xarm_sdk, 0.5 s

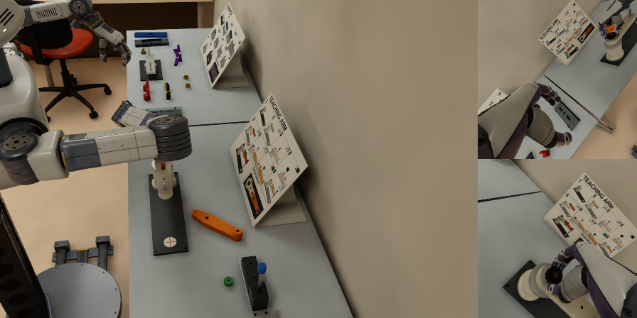R 458 -12 152, 0 1 -100, 100 -5 0, 28, tips 14 24 124, 23 67 126, 6 67 125, -10 43 56, -22 42 51. L 421 410 305, 0 0 -100, -82 58 0, 65, tips 15 -7 125, 24 -87 126, 7 -87 126, -10 -41 66, -22 -39 60. Base. Camera 146 -1116 1119, 37 66 -65, 90 -44 6
right.set_servo_cartesian([457.9, -11.8, 151.9, -179.8, -0.8, 87.2])
right.set_gripper_position(251)
right.move_thumb(14.0, 23.8, 124.1)
right.move_index(23.4, 67.2, 125.7)
right.move_middle(5.8, 66.9, 124.7)
right.move_ring(-10.1, 42.8, 55.6)
right.move_little(-21.8, 41.5, 50.8)
left.set_servo_cartesian([421.0, 409.8, 305.3, 180.0, -0.1, -125.1])
left.set_gripper_position(572)
left.move_thumb(15.3, -7.0, 124.6)
left.move_index(24.0, -86.6, 125.6)
left.move_middle(6.7, -86.6, 125.5)
left.move_ring(-9.8, -40.7, 65.6)
left.move_little(-21.6, -39.1, 59.7)
base.move(0.0, 0.0, 0.0)

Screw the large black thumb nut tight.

right.set_servo_cartesian([456.6, -11.4, 151.8, -180.0, 0.2, 49.8])
right.set_gripper_position(119)
right.move_thumb(18.4, 41.6, 119.3)
right.move_index(22.1, 56.3, 122.5)
right.move_middle(5.8, 60.5, 122.7)
right.move_ring(-10.5, 42.2, 56.2)
right.move_little(-21.1, 40.7, 51.4)
left.set_servo_cartesian([421.3, 409.9, 305.3, 180.0, -0.1, -125.1])
left.set_gripper_position(571)
left.move_thumb(15.5, -7.2, 124.6)
left.move_index(24.0, -86.8, 125.6)
left.move_middle(6.6, -87.5, 125.5)
left.move_ring(-9.8, -40.6, 65.3)
left.move_little(-21.3, -38.8, 59.3)
base.move(0.0, 0.1, 0.0)
